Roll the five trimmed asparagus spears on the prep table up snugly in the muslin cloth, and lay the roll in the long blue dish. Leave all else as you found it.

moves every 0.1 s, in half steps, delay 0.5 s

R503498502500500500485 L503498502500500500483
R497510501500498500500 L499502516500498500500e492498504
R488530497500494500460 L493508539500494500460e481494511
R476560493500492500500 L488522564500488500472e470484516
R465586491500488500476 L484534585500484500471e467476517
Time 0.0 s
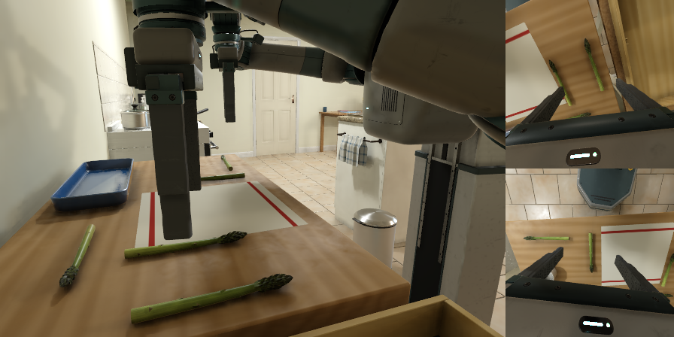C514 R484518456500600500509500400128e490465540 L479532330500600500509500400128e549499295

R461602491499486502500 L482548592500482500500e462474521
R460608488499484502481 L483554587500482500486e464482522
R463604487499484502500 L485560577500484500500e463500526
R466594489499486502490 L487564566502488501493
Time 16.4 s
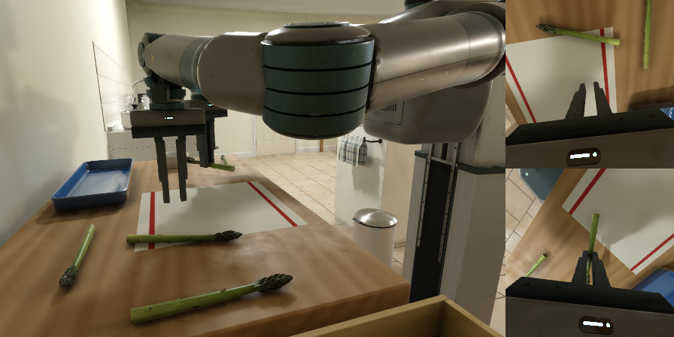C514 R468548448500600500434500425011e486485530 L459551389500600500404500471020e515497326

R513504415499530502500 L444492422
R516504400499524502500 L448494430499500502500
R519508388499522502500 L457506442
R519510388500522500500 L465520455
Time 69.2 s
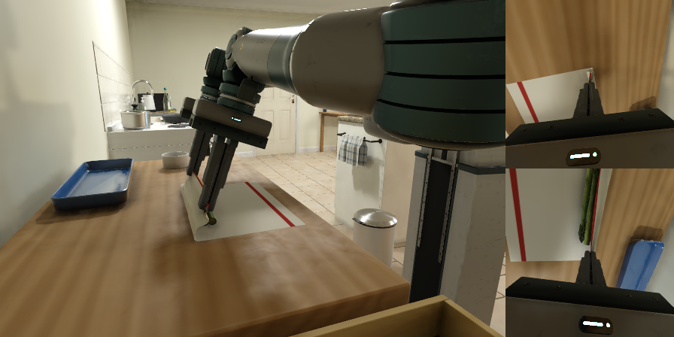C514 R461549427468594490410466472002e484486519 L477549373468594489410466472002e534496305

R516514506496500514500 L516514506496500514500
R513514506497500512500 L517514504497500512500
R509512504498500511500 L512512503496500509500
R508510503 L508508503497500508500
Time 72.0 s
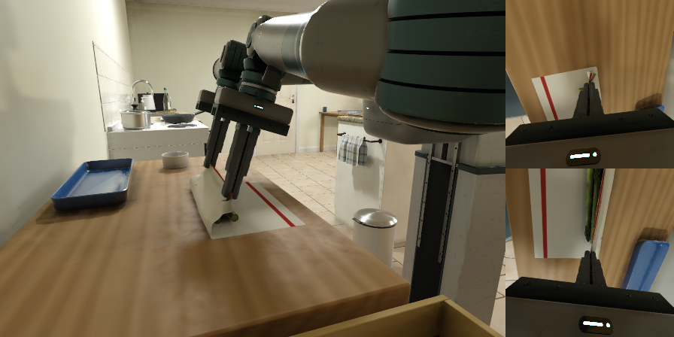C514 R472545431471595491409469472002e485484521 L488545376471595490409469472002e535493304

R512508503498500506500 L514510507498500506500
R517516507498500511500 L519518508498500511500
R521520509497500512500 L522524507497500512500
R521524509497500512500 L520524506497500512500
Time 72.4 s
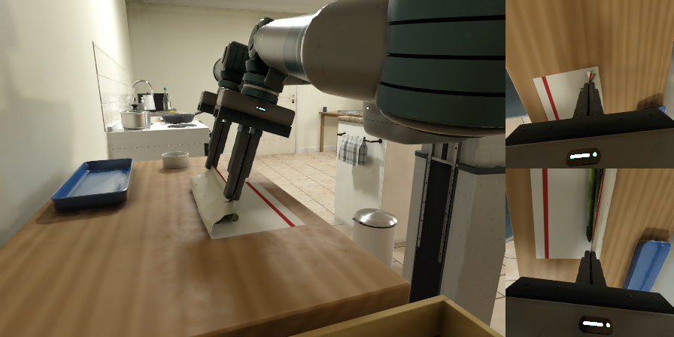C514 R472545431471595491409469472002e485484521 L488546376471595490409469472002e535494304

R519524508 L516524506
R513522506498500506500 L514520504498500506500
R508516506 L509514504
R505510503 L506508502498500503500
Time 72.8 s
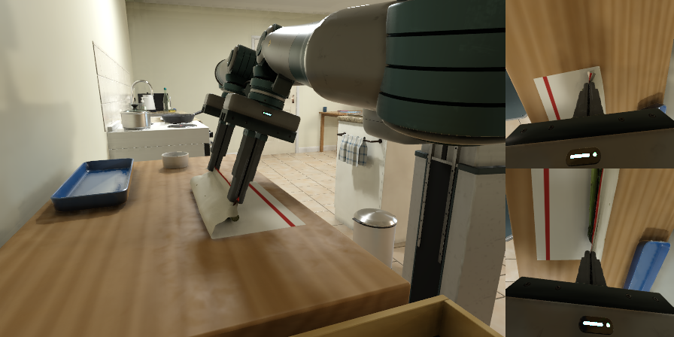C514 R474547431467594490410466473002e485485522 L490548377467594489410465472002e535495304

R503504502499500502500
hold
hold
hold
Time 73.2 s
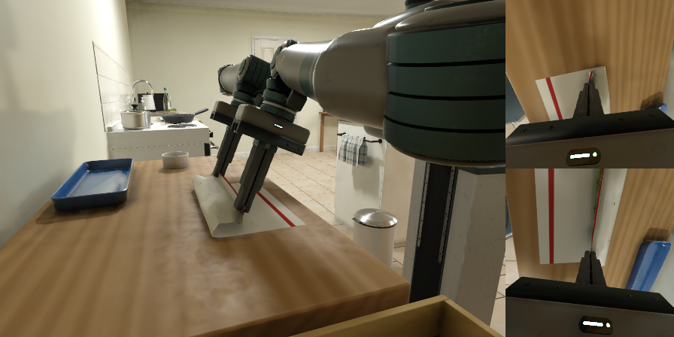C514 R477552432462592489412461473002e485488523 L493552378462592488412461473002e536499304

R507504504502500494500 L507504504502500494500
R511508505502500489515 L511508505504500491514
R513510506503500488508 L513510506504500486508
R513508506503500488518 L514506504504500486518
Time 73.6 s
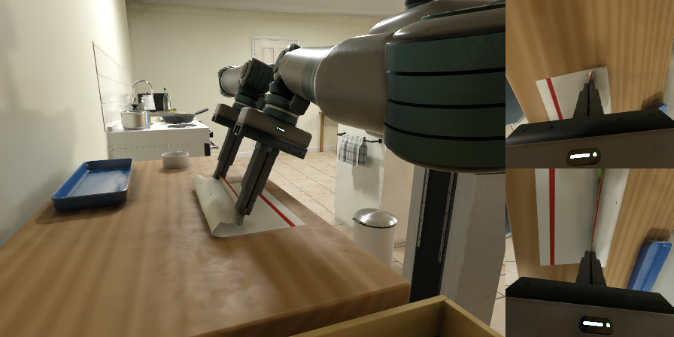C514 R477553432462592488412460473002e485490523 L493553378462591488413460473002e536500304

R514502507504500486500 L516500506504500486500
R516498508506500484517 L517494507504500486517
R516488508505500482500 L517486507505500482500
R517478507506500480506 L516478506504500479506
R514464504506500477500 L511464505506500477500
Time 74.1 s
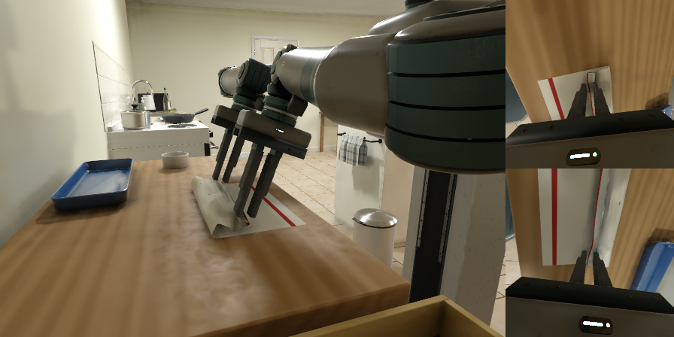C514 R478554433466593489411464473010e485490523 L494554378466593489411464473014e536500304

R511454505506500477500 L503456507507500478512
R509458518505500482500e499470504 L490458515505500482500
R511470534504500486500e503474521 L478468526506500484520
R517482554504500486500e508488539 L463478538504500486500
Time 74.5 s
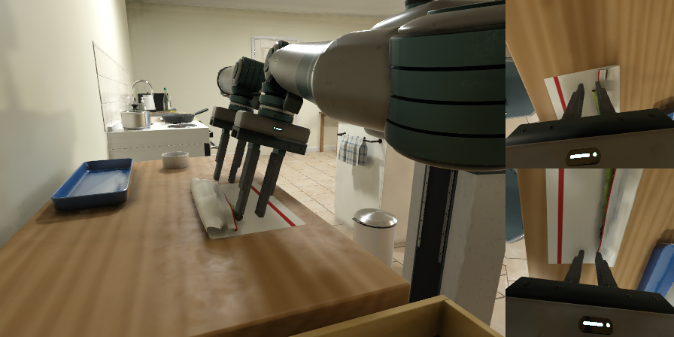C514 R480554434474596492408473472028e485490523 L497554379474596492408473472028e536499304

R519488568504500486500e512496551 L453484548504500483516
R522492575504500486500 L448488559503500485500e440486558
R523498578503500488500 L448494564502500489512e439476563
R522504572502500489500 L453500563502500494500e446478560
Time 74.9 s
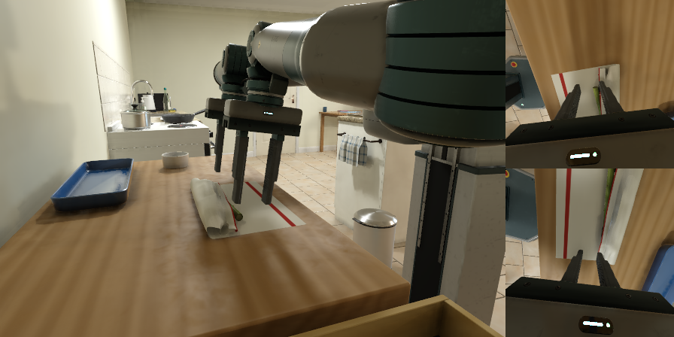C514 R482548435486599496405486471034e485485522 L497548380487599495405486471046e534495305

R522508565503500492500 L460504560502500497506e453486555
R518512553502500494500 L471508550502500497500
R515510539 L479510539
R509506523 L487504523
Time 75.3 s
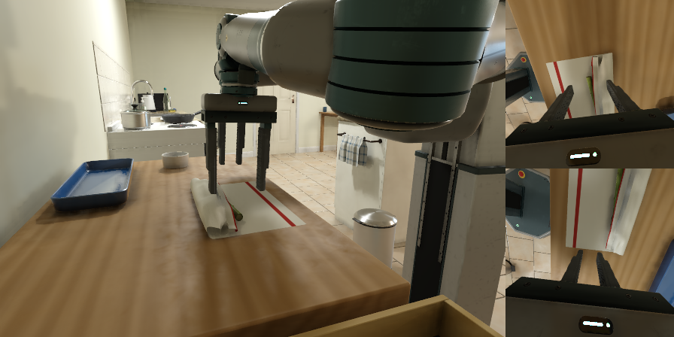C514 R484545445494600498405494471034e486484530 L490545387496600498404496471082e526493312

R505502511501500498500 L495502511
hold
hold
hold
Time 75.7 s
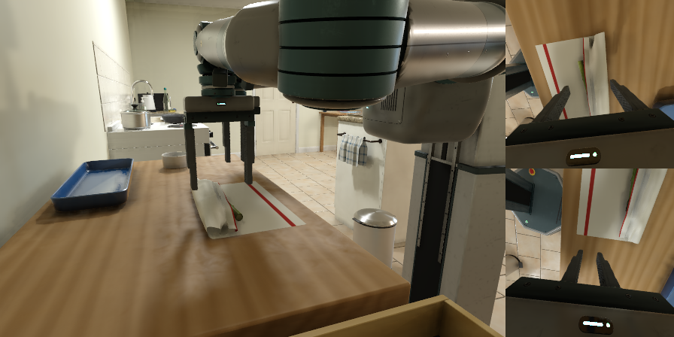C514 R487547456499600499404499471034e489485541 L482546397500600499404500471100e517490321

hold
hold
L501498498
R501500498
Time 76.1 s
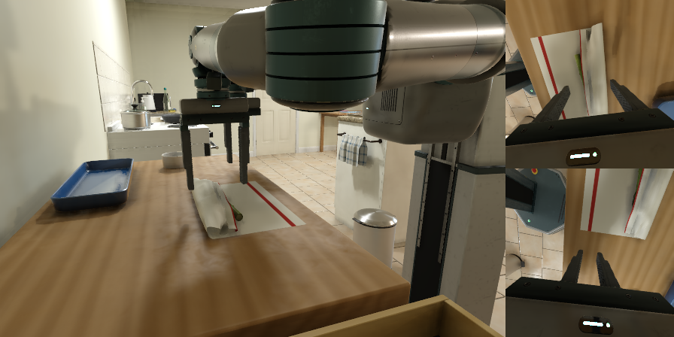C514 R488548459500600500404500471034e490486543 L480547400500600499404500471100e515491324

hold
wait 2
L496514499
L492530497500500500503
L492544497
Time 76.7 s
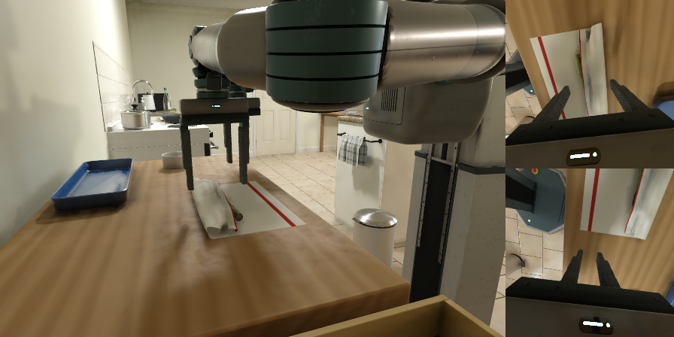C514 R488548459501600500404500471034e490486543 L480547400500600500404500471100e515491324

L495550497500500500496
L498548499
L500540500500500500496
L502526501
L503512499500500500496
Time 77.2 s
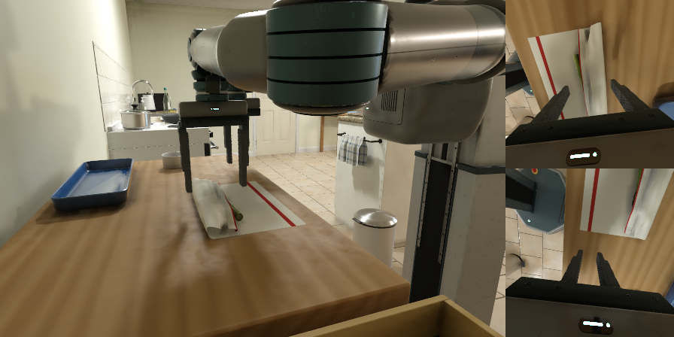C514 R488548459500600500404500471034e490486543 L479549399500600500404500471103e516492324

hold
L501498498499500502496
L500498500
L500498500500500500496
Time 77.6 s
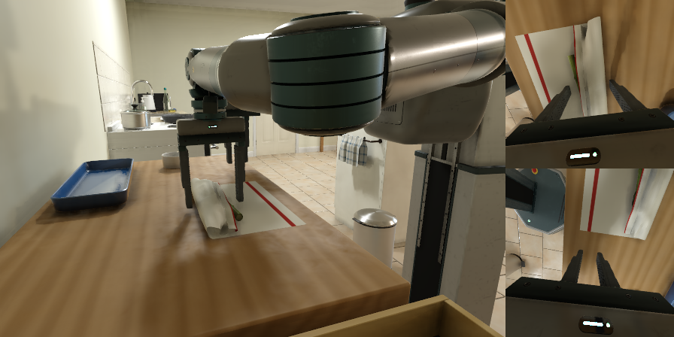C514 R488548459501600500404500471034e490486543 L478557399501600500404501471096e516497324

hold
L500498500500500500496
hold
L502498501500500500496
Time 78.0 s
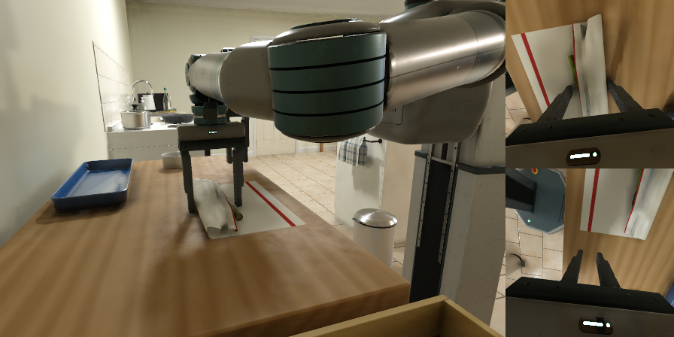C514 R488548459501600500404500471034e490486543 L478559399501600499404501471088e517498324

L502498501
L502498501502500501496
hold
L502498501500500500496
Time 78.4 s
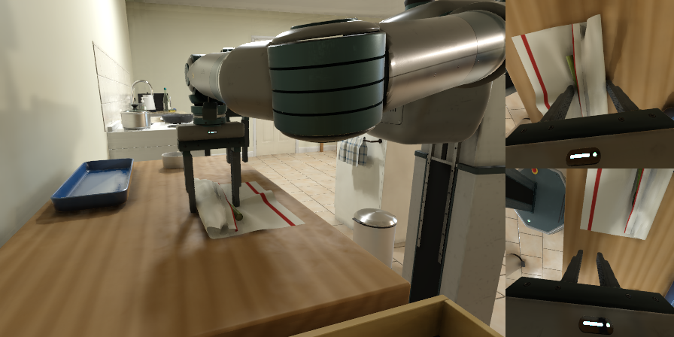C514 R488548459501600500404500471034e490486543 L478559399501600499404501471080e517498324

hold
hold
L502498501499500502496
L500498500
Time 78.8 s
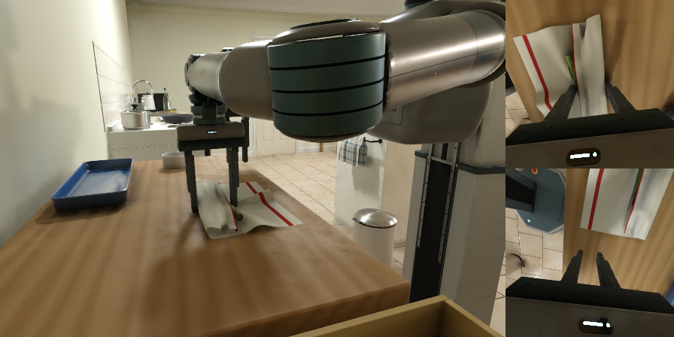C514 R488548459501600500404500471034e490486543 L478559399501600500404501471072e517498324

L498498499500500500496
hold
L497498498500500500496
hold
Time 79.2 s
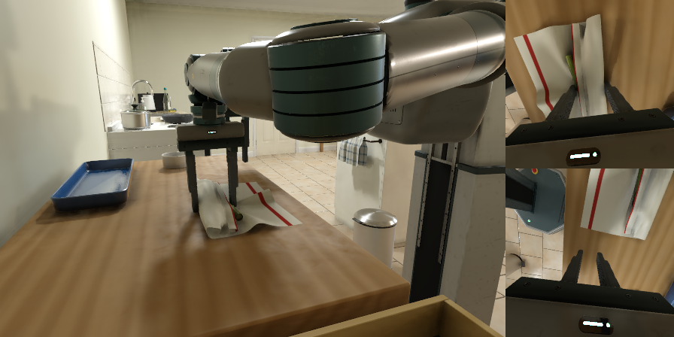C514 R488548459501600500404500471034e490486543 L478559399501600500404501471068e516498324

L496498499500500500496
L496498499
L496498499500500500496
hold
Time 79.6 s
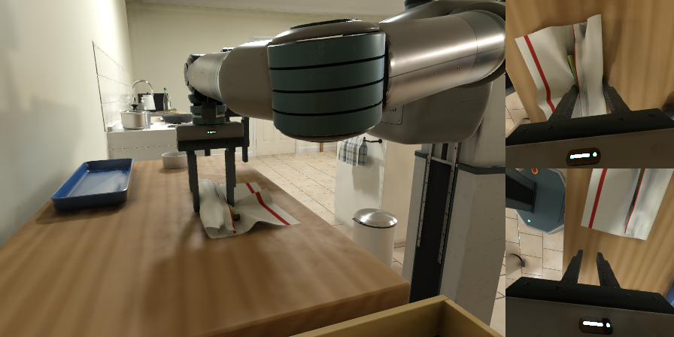C514 R488548459501600500404500471034e490486543 L478559399501600500404501471060e516498324

L498498499499500502496
hold
L500498500500500500497
hold
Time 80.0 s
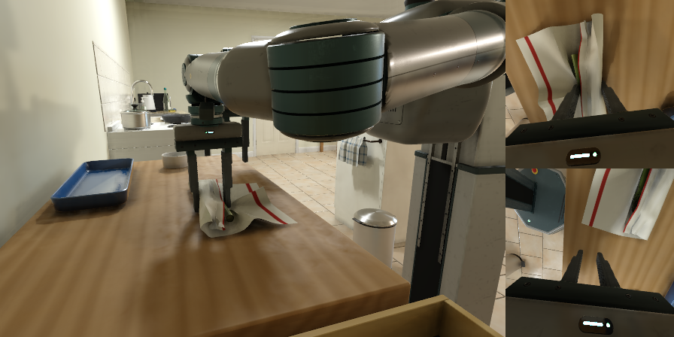C514 R488548459501600500404500471034e490486543 L477559398501600500404501471052e516498324

hold
hold
hold
hold
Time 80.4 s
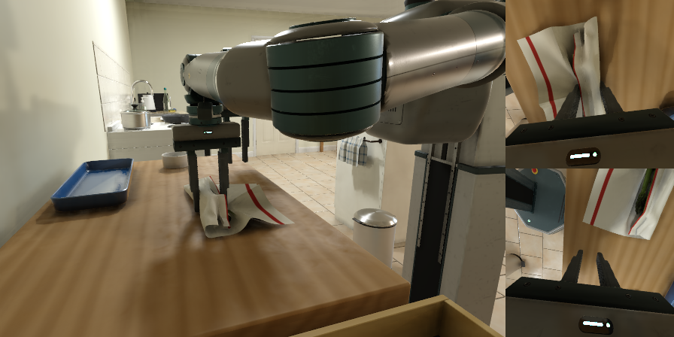C514 R488548459501600500404500471034e490486543 L476559398500600499404500471045e516497324

L502498501500500500504
hold
hold
L503498499499500502496
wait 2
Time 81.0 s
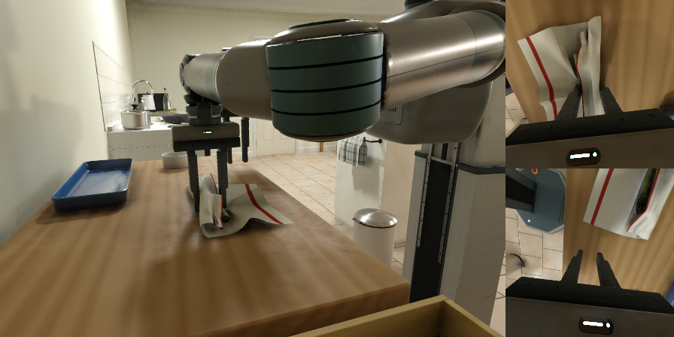C514 R488548459501600500404500471034e490486543 L476559398501600500404501471042e516497324

hold
hold
hold
hold
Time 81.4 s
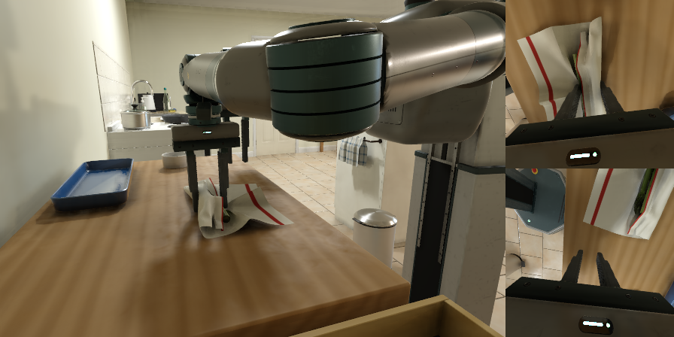C514 R488548459501600500404500471034e490486543 L476559398501600499404501471044e516497324

hold
hold
hold
hold
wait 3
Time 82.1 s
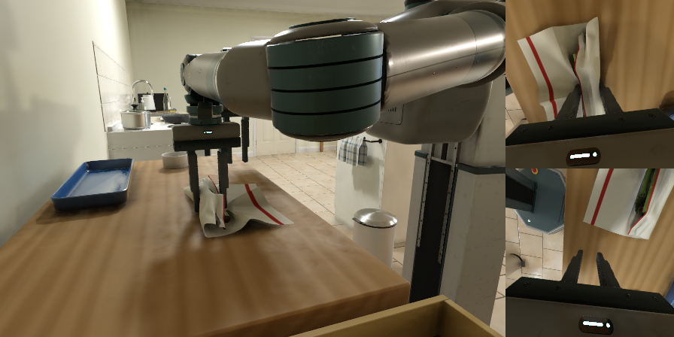C514 R488548459501600500404500471034e490486543 L476559398500600499404500471044e516497324

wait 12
L502498501500500500505
L502496501
L503494499500500500507
L503490499
L501486498502500501510
L501478498
L503470499500500500504
L503454499
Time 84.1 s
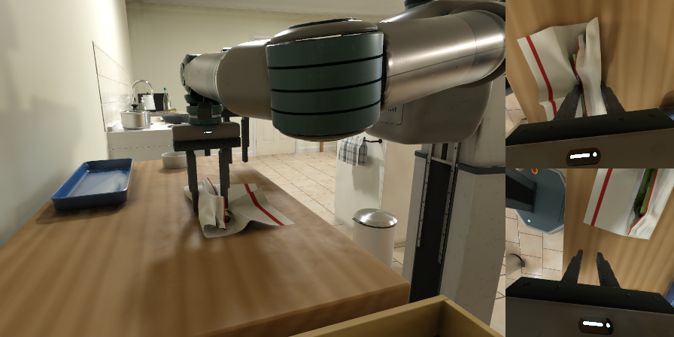C514 R488548459501600500404500471034e490486543 L476559398501600499404500471049e516497324

L503444499
L507440497
L516446491500500500496
L531462482
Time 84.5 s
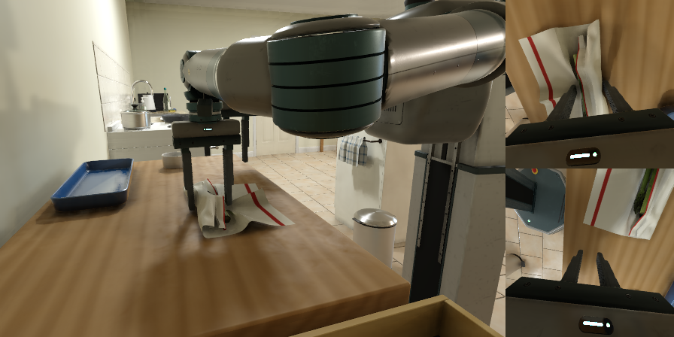C514 R488548459501600500404500471034e490486543 L476557398500600500404500471066e516497324

L547478473500500500496e524484463
L568490463
L585496456500500500496
L596498453
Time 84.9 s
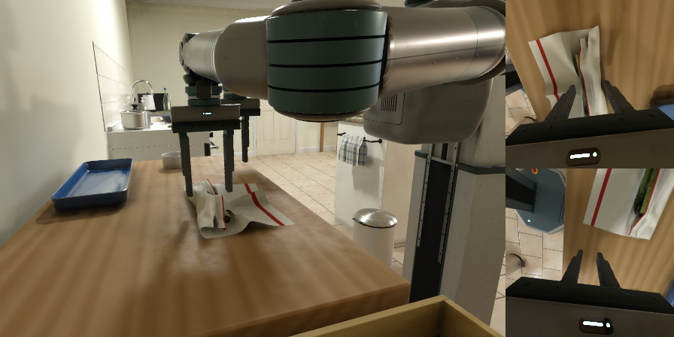C514 R488548459501600500404500471034e490486543 L476549398500600500404500471070e516492324

L599502453501500498496
L593508458
L585514463499500497496
R502498501 L569516472
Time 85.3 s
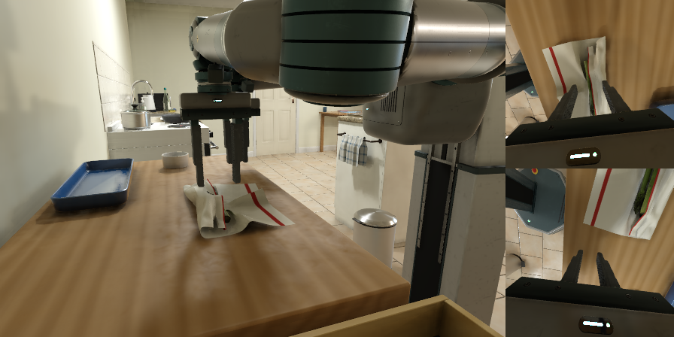C514 R488548459501600500404501471034e490486543 L483544394500600499404500471062e519489318

L554514481498500499496
L534508489
L519504496498500499496
L507500500
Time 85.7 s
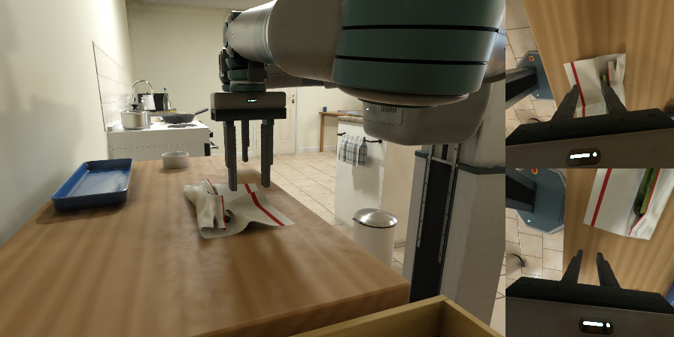C514 R488548459501600500404500471034e490486543 L499545386499600500404499471054e529490308

L503498502501500498496
L502498501
L502498501500500500496
R506498492500502500505 L501500503500498500500
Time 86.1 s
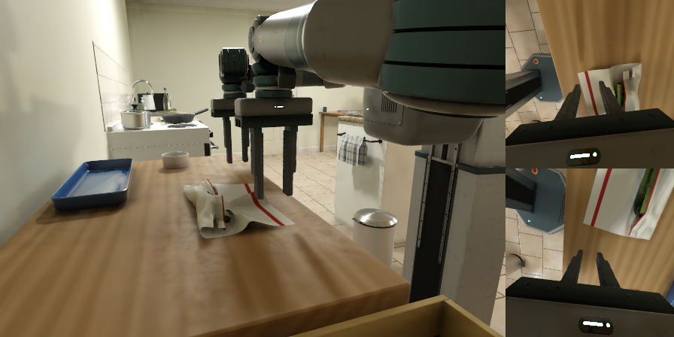C514 R488548459501600500404500471034e490486543 L508547382500600500404500471046e535491303

R509498475500504500500 L500506507500496500503
R514500457500508500500 L499512509500494500508
R518502440500512500500e480498436 L498518511500492500500
R522504431500514500504 L498520511500490500503
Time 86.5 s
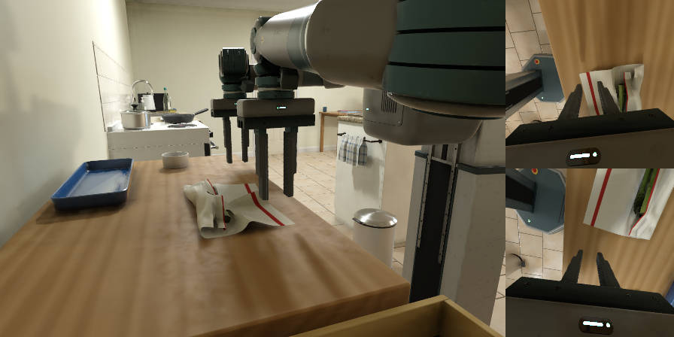C514 R488548459501600500404501471034e490486543 L509547382501600500404500471038e536491303

R524504432500516500500 L499522509500488500500
R523506436499516502500 L502524508
R521508440499514502500 L501522506
R518518447499510502500 L501520506
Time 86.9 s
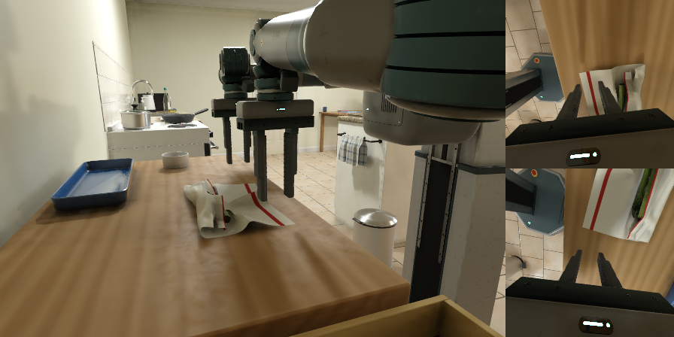C514 R489548455501600500404501473039e489486540 L509548383501600500405501469042e535492303

R517530453 L502518504
R513536466500502500505 L502516504
R509536475 L502512504
R507526486500500500497 L502508504
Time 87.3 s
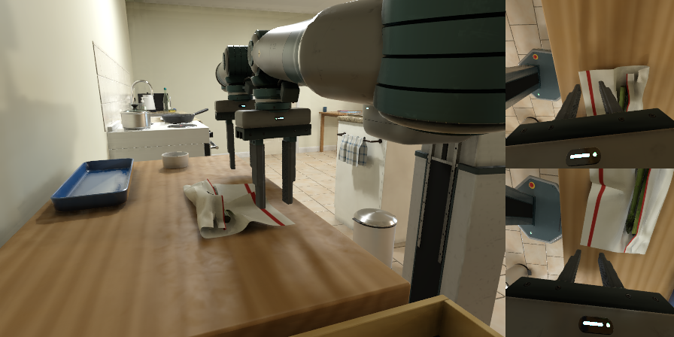C514 R493549444501600500402501482043e486486528 L508552384501600500407501463045e534494304

R504516493
hold
hold
L502498501
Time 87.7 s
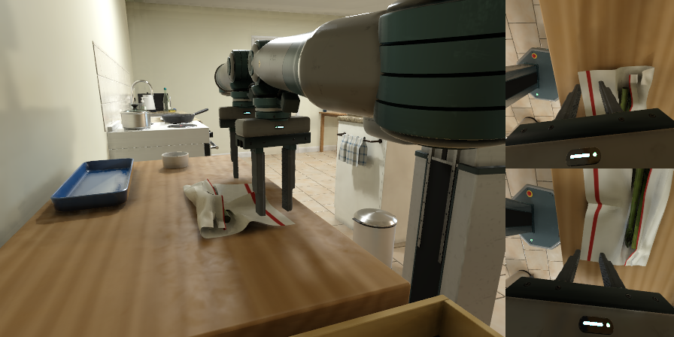C514 R495553435500600500401500486048e485489519 L508556384501600500407501463045e534496305

hold
hold
hold
hold
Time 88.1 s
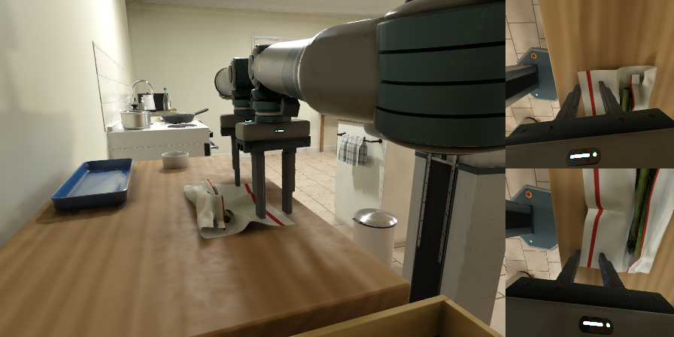C514 R496557433500600501401500486045e485492516 L508557384501600500407501463045e534497305

hold
R502498504
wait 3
L502500501
R499506502 L500506500
R494514501 L497514501
R494516501 L499514502
R497514501 L501510503
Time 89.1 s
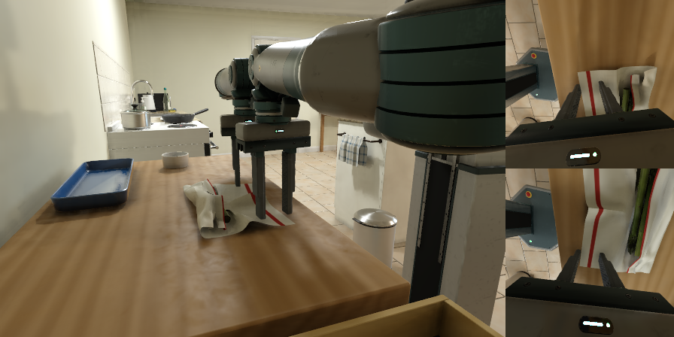C514 R496557433500600501401500486045e485492517 L508557384501600500407501463045e534497305

R502510501 L502508501
L502506501
R502506501
L501504503
hold
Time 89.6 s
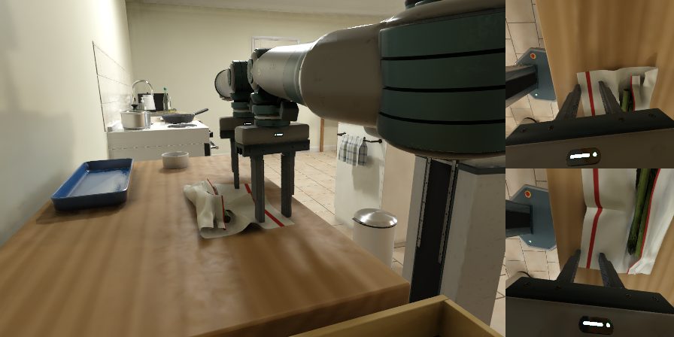C514 R495559433500600501401501486045e485493517 L508559384501600500407501463044e535498305

R502504501498500499495 L501504503500500500496
R499504502 L499504502
R499504502500500500496 L497502501500500500493
R496504502 L496502499
R496504502501500498495 L496502499500500500494
